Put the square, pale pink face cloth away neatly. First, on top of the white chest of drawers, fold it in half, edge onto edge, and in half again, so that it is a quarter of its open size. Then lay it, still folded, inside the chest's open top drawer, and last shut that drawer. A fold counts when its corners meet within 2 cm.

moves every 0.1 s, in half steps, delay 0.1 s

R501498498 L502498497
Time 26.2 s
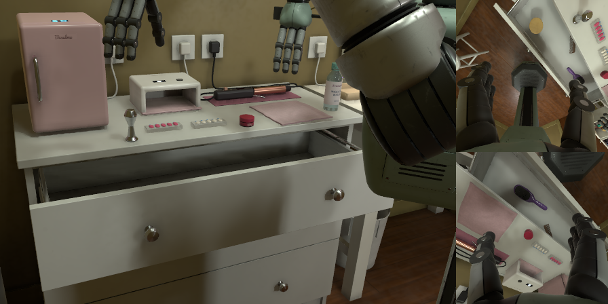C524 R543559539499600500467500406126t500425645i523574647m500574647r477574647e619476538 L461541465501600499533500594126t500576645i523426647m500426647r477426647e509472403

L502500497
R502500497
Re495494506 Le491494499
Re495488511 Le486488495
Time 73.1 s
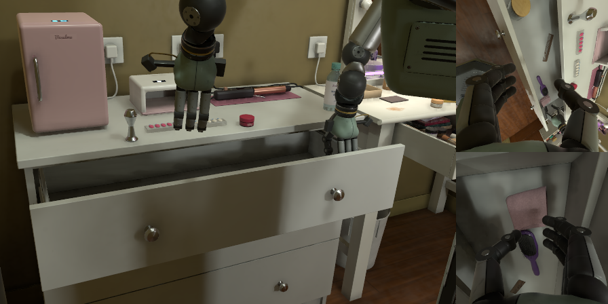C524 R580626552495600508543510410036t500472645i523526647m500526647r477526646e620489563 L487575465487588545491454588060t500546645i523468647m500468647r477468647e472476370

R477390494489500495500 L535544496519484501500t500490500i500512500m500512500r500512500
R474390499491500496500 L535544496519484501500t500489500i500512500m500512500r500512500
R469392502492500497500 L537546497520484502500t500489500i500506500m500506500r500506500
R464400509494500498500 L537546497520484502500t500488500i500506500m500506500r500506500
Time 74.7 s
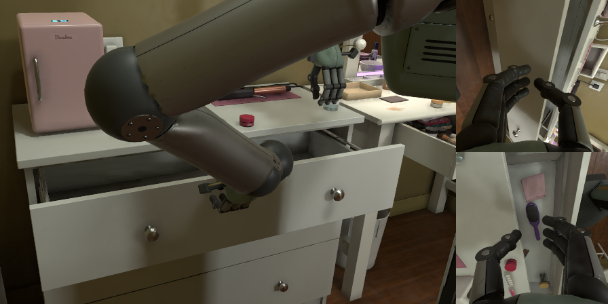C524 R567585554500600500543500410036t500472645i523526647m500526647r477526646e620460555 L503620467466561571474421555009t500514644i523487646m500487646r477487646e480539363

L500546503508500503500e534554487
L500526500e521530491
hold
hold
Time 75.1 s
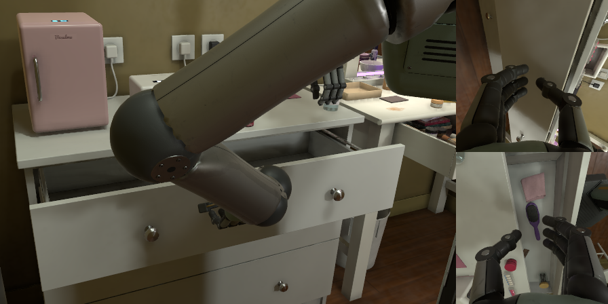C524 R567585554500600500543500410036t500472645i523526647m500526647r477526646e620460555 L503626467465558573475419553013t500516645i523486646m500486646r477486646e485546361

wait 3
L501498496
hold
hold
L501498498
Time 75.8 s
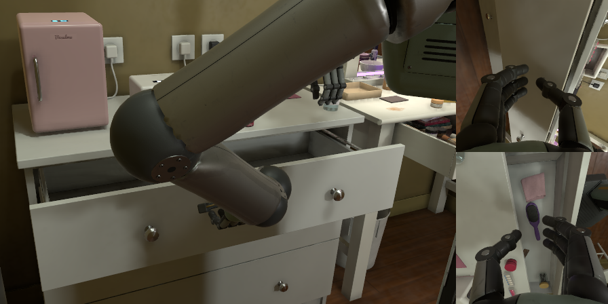C524 R567585554500600500543500410036t500472645i523526647m500526647r477526646e620460555 L503626467465558573475419553013t500516645i523486646m500486646r477486646e485546361

hold
L500498500
L496498512e507508497
L490498525e511516495
L486500527
L485498528
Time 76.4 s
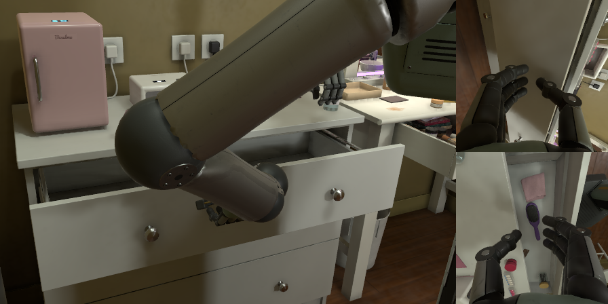C524 R567585554500600500543500410036t500472645i523526647m500526647r477526646e620460555 L500626472465558573475419553013t500516645i523486646m500486646r477486646e486548361

L485496534
L482498539
L475498549t500504502
L470498559t500507503
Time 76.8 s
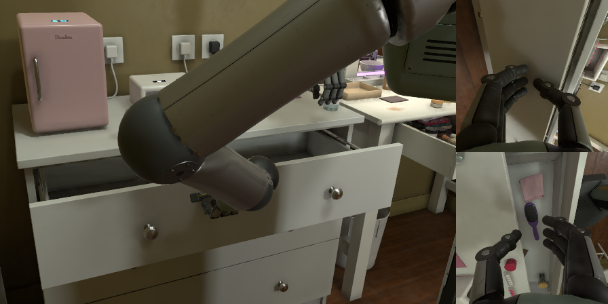C524 R567585554500600500543500410036t500472645i523526647m500526647r477526646e620460555 L497626478465558573475419553007t500510642i523486646m500486646r477486646e486548365

R498500499 L469498564t500509504
L470498562t500510504
R502498497 L470498559t500511504
L471496558t500510504
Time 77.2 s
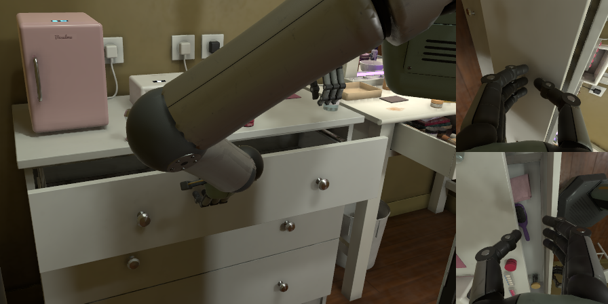C524 R567585554500600500543500410036t500472645i523526647m500526647r477526646e620460555 L490627493465559573475419553010t500513643i523486646m500486646r477486646e487548375

L471494558t500510504
L471494561t500510504
L470492562t500510503
R500498500 L472492556t500511503
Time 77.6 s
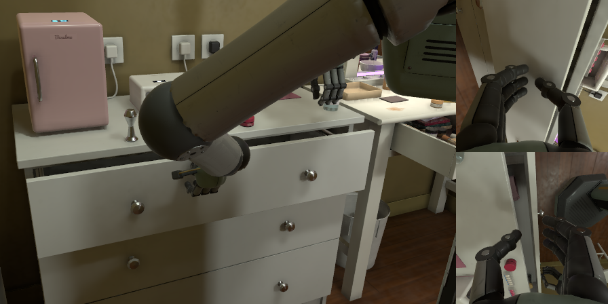C524 R567585554500600500543500410036t500472645i523526647m500526647r477526646e620460555 L484627505465559573475419553011t500514645i523486646m500486646r477486646e489549385

L477494545t500511503
L483494534
L487494525
L488494523
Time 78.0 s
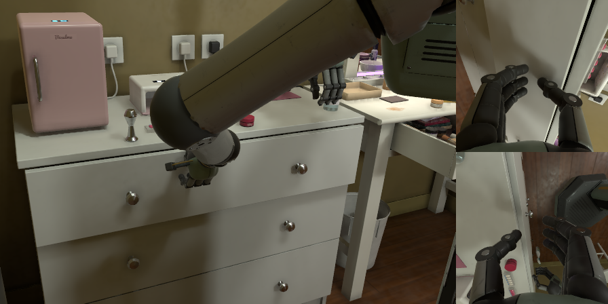C524 R567585554500600500543500410036t500472645i523526647m500526647r477526646e620460555 L481627513465559573475419553015t500519646i523486646m500486646r477486646e491549392

L488494523t500506502
L487494525
L489496526t500505501
L492498519t500498499
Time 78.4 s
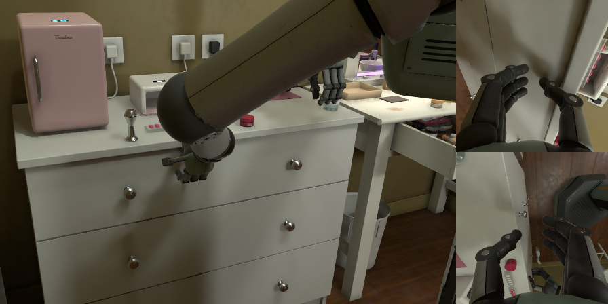C524 R567585554500600500543500410036t500472645i523526647m500526647r477526646e620460555 L478626518465559573475419553016t500519646i523486646m500486646r477486646e492548396

L493498513t500499500
L496500509
hold
L496498505500500500500
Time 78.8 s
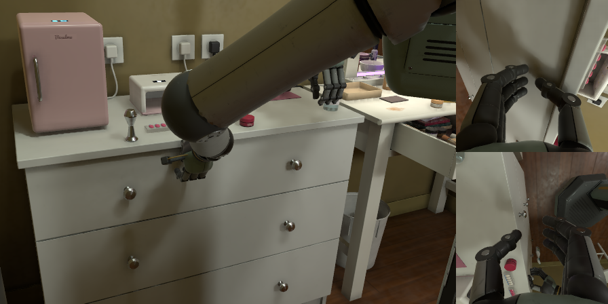C524 R567585554500600500543500410036t500472645i523526647m500526647r477526646e620460555 L478626519465558573475419552010t500514644i523486646m500486646r477486646e493548398

L500496500t500507502i500498500m500498500r500498500
L508488481t500512502i500495500m500495500r500495500
L518474461t500517501i500492500m500492500r500492500
L525468444t500514500i500490500m500490500r500490500
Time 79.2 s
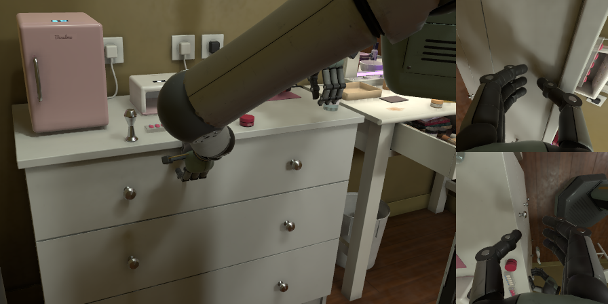C524 R567585554500600500543500410036t500472645i523526647m500526647r477526646e620460555 L479624516465558573475419552023t500522646i523481646m500481646r477481646e490548393

L530468438t500510499i500488500m500488500r500488500
L532470439t500509499i500488500m500488500r500488500
L530468441t500509499i500488500m500488500r500488500
L528466441t500508500i500491500m500491500r500491500
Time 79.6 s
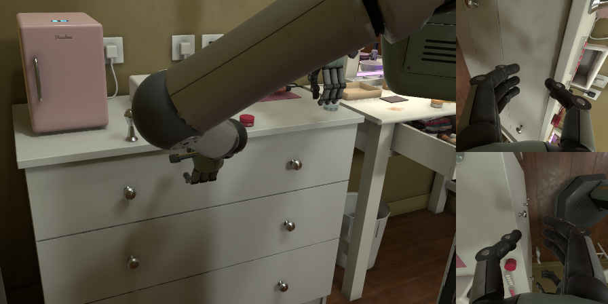C524 R567585554500600500543500410036t500472645i523526647m500526647r477526646e620460555 L486617503465558573475419552049t500534645i523468647m500468647r477468647e485545380

L526468443
L526472447
L523474455
L514486473
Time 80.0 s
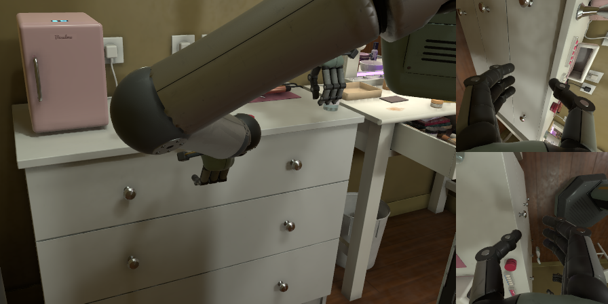C524 R567585554500600500543500410036t500472645i523526647m500526647r477526646e620460555 L491610491465558573475419552059t500539645i523463647m500463647r477463647e482542370

L504496491
hold
L501498498
hold
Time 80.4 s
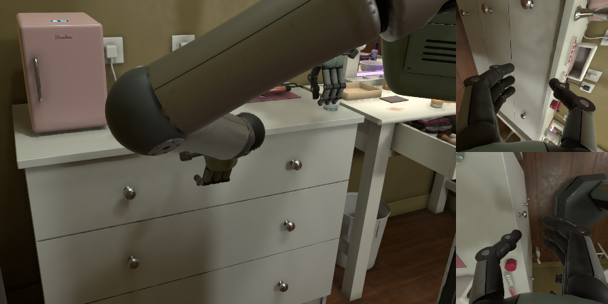C524 R567585554500600500543500410036t500472645i523526647m500526647r477526646e620460555 L491610490465558573475419552059t500539645i523463647m500463647r477463647e482542370

hold
hold
hold
hold
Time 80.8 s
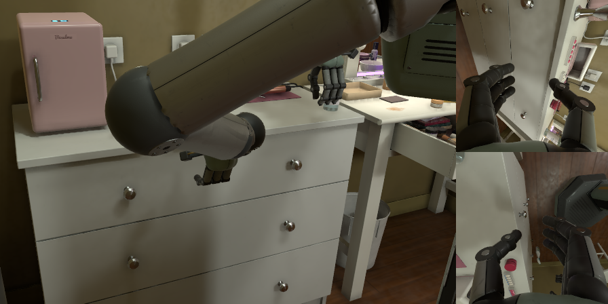C524 R567585554500600500543500410036t500472645i523526647m500526647r477526646e620460555 L491610490465558573475419552059t500539645i523463647m500463647r477463647e482542370

hold
hold
hold
hold
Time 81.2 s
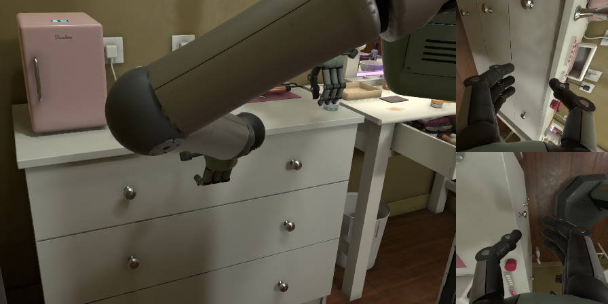C524 R567585554500600500543500410036t500472645i523526647m500526647r477526646e620460555 L491610490465558573475419552059t500539645i523463647m500463647r477463647e482542370

done
